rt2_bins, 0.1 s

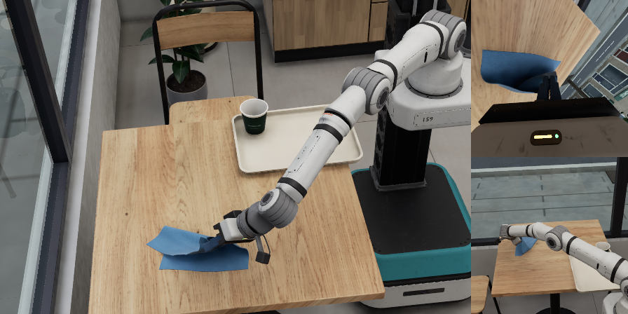R 568 -679 74, -18 -72 -67, 48 -66 57, 2. Camera 1754 -642 1421, -74 2 -67, 8 99 -6

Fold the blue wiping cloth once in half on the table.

0 130 132 124 132 141 135 245
